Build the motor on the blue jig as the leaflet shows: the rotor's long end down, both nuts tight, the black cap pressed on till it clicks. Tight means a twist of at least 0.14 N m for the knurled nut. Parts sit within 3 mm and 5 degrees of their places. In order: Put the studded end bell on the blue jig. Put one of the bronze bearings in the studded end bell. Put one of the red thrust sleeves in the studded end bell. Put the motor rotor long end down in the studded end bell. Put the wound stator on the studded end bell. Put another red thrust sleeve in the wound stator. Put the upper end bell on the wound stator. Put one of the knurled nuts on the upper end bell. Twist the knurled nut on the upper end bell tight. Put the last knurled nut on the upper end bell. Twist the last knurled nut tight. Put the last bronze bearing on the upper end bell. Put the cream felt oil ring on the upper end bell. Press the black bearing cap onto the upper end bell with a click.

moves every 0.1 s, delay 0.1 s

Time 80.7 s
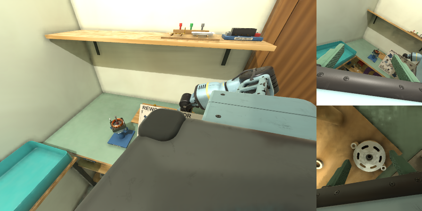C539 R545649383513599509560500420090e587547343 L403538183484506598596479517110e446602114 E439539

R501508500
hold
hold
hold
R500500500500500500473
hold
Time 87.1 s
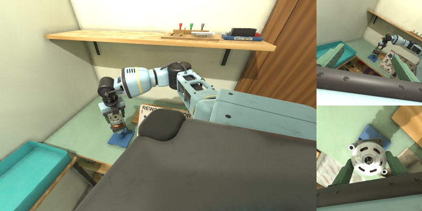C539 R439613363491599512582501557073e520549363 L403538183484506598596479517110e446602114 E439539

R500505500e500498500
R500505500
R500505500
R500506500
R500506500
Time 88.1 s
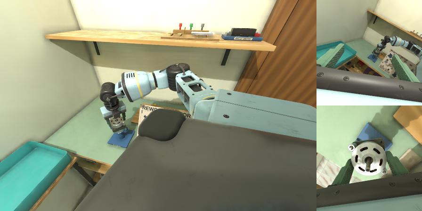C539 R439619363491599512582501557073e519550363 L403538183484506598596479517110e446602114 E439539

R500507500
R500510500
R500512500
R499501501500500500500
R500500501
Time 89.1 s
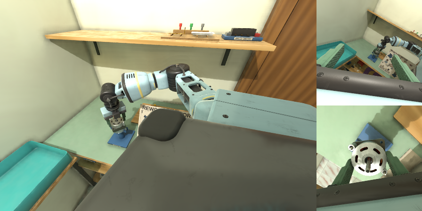C539 R438619363491599512582501557073e519550363 L403538183484506598596479517110e446602114 E439539

R501501500500500500513
hold
hold
R500499500
R500493500
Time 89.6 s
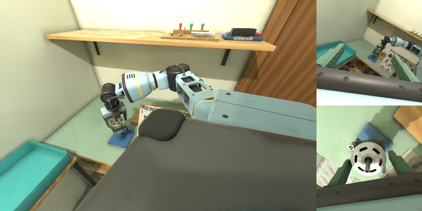C539 R439620363491599512582501557086e519550363 L403538183484506598596479517110e446602114 E439539

R500485500
R500477500
R500471500
R500469500
R500472500
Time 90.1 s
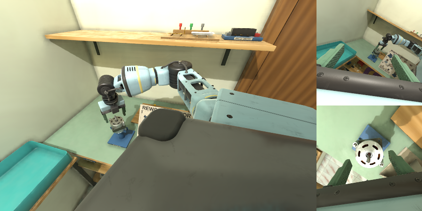C539 R439607363490599512582501557086e521546363 L403538183484506598596479517110e446602114 E439539

R500483500
hold
R500500500
hold
R500500501500500500460
R505499508501501500460
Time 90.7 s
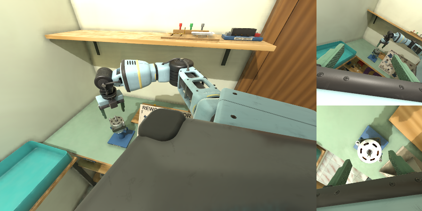C539 R439602363491599512582501557086e521545363 L403538183484506598596479517110e446602114 E439539

R511498518502503501460
R519500530502505502465
R525505538503505502500e528500502
R529510543503505502500e529501501
R529512545503505502500e527503500
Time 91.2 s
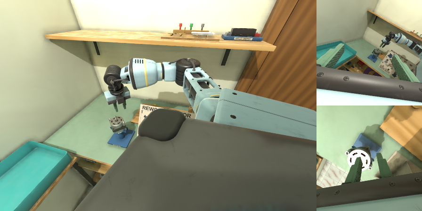C539 R448603377489598517586501551034e532545364 L403538183484506598596479517110e446602114 E439539

R529514546504506502500e525504499
R529516545504506502500
R529516545504505502500
R529517545504505501500
R529518544504506501500
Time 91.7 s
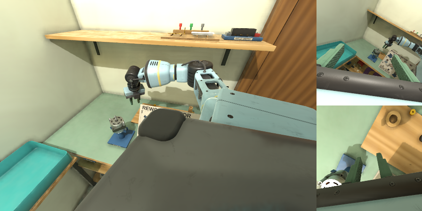C539 R464612401488596524591501543034e543548363 L403538183484506598596479517110e446602114 E439539

R528518543504506502500
R527519543504505502500
R528521544504505501500
R528523543504505501500
R527525541504505501500
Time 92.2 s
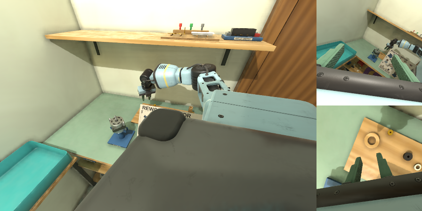C539 R479622425489594532594500533034e545552363 L403538183484506598596479517110e446602114 E439539

R525527538504505501500e488508501
R521529533504504501500
R514527522503503501500
R507525511502503500500
R502515504
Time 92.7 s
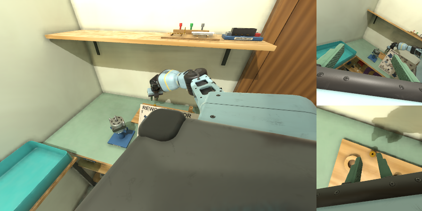C539 R491637441490592538597500526034e538558363 L403538183484506598596479517110e446602114 E439539

R500506501
hold
hold
R500510499
R500519499
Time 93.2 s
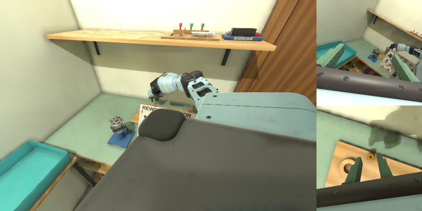C539 R491640442490592539597500525034e536559363 L403538183484506598596479517110e446602114 E439539

R500524499
R499522499
R500518499
R500512500
R500506500
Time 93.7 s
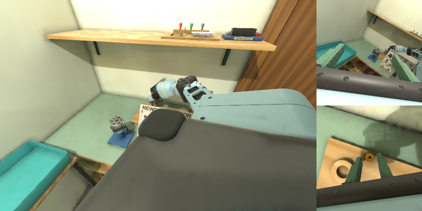C539 R491651441491592538597500525034e532565361 L403538183484506598596479517110e446602114 E439539

hold
hold
R501500500
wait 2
R500500500500500500475
hold
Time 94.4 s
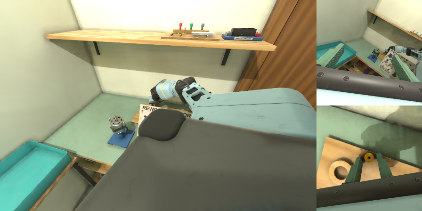C539 R491652441490592539597500525034e531566361 L403538183484506598596479517110e446602114 E439539

hold
hold
R500494500
R500483500500499500500
R494476494500497501500
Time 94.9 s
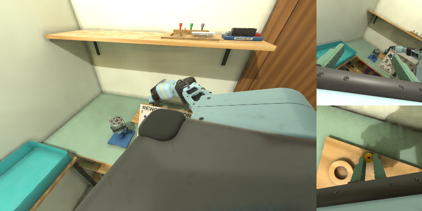C539 R491650441490592539597500525018e534563362 L403538183484506598596479517110e446602114 E439539

R484478481500495500500
R476479470500493500500
R471477465500492500500
R470476463499491500500
R469475462499491500500
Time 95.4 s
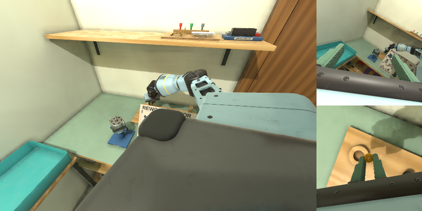C539 R480637428486591538593500536018e543555363 L403538183484506598596479517110e446602114 E439539

R470475462499492500500
R469474462500492500500e501489500
R470475462500491500500
R469474461499491500500
R470477461499491500500
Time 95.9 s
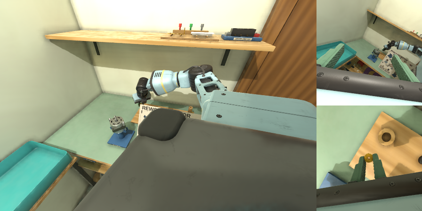C539 R463624408480592535586500551018e543551363 L403539183484506598596479517110e446603115 E439539

R468474462500491500500
R469475462500491500500
R468476462500491500500e482492502
R468477462499491500500
R467477461499491500500
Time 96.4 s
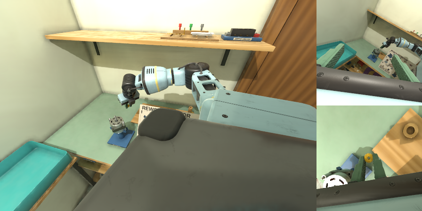C539 R446610387474592531577500564018e535547364 L403538183484506598596479517110e446602114 E439539

R467478460500491500500
R467482459500491500500
R472489465500492500500
R481500476500493500500e482497498
R490512487500495500500
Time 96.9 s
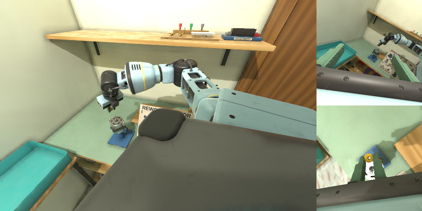C539 R430602367470592526566500575018e522545363 L403538183484506598596479517110e446602114 E439539

R496521495
R500521499
R501511500
R500502500
hold
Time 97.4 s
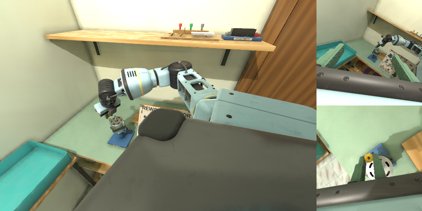C539 R428609365469592525563500577018e521548363 L403538183484506598596479517110e446602114 E439539

hold
R500503501
R500506501
R500507501
R500506500
hold
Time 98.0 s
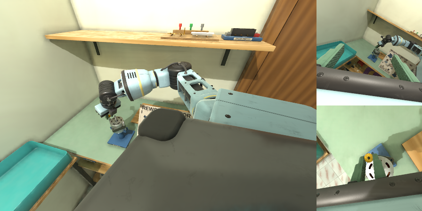C539 R428611366469592525563500577018e520549363 L403538183484506598596479517110e446602114 E439539

hold
hold
R500500500
R500501500
R500503500
R500505500
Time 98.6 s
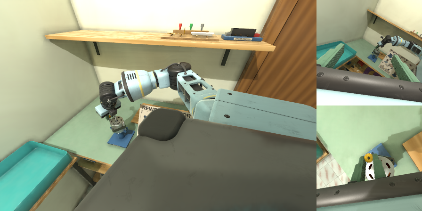C539 R428613366469592525563500577018e520549363 L403538183484506598596479517110e446602114 E439539

R500506500
R500500500
hold
hold
hold
